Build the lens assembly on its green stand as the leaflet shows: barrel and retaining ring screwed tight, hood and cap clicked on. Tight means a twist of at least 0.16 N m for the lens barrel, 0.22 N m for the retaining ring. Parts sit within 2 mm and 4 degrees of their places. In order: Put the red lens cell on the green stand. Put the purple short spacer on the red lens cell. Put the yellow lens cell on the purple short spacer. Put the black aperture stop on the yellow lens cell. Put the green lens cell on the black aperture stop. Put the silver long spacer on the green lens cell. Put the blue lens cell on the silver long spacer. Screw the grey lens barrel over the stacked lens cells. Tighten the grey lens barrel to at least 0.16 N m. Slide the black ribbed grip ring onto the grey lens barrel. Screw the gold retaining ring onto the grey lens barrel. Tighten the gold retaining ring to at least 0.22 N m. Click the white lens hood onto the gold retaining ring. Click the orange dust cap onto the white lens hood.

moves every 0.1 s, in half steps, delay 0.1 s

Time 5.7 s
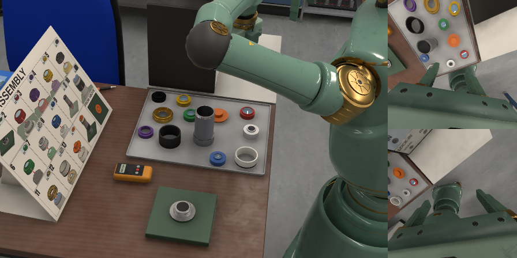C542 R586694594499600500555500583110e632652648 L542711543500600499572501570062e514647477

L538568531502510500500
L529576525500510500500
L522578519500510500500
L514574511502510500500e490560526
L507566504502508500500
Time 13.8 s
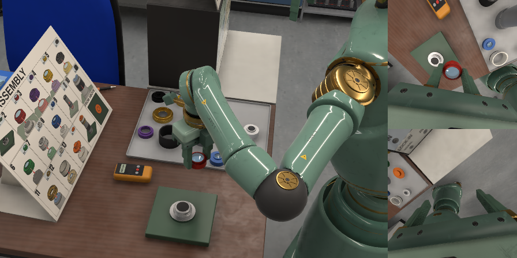C542 R586694594499600500555500583110e632653648 L509723465500600500580500559043e550680405

L472522441500498502500
L483524464
L494520482
L497510495498500500500
L500504498
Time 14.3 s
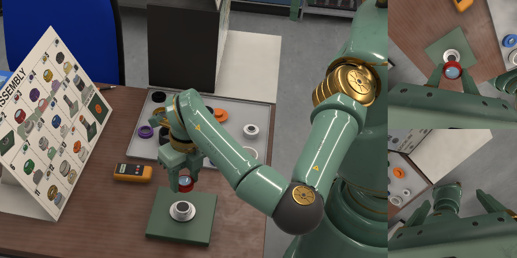C542 R586694594499600500555500583110e632652648 L504728455500600500580501560043e554683403

hold
hold
L502504500
L500510500
L500522500
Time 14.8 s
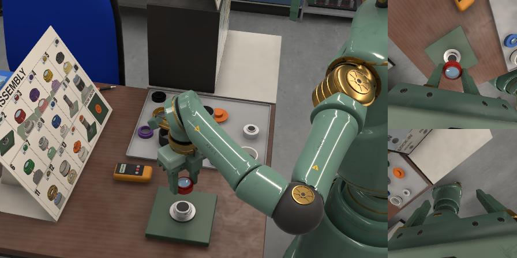C542 R586694594499600500555500583110e632652648 L504729455500600499580501560043e554683403

L500532502
L500540500
L500544498
L502542498e504512501
L502536498
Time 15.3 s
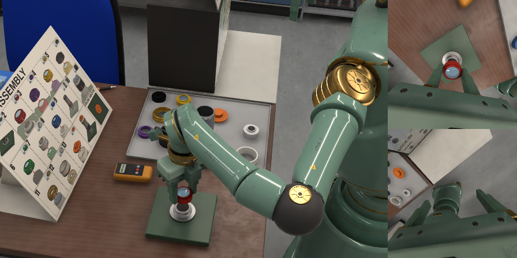C542 R586694594499600500555500583110e632652648 L504741455500600499580500560043e554685403

L500524500
L502514498
hold
L502500500
hold
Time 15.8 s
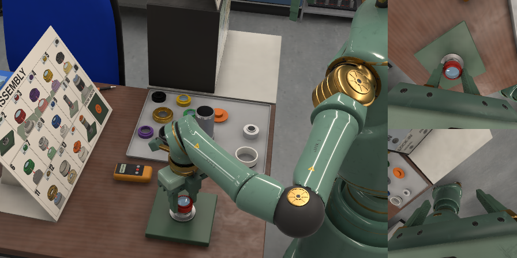C542 R586694594499600500555500583110e632652648 L504744455500600499580501560043e554685403

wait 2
L500500500
L498502500
L498504500
hold
L500502500
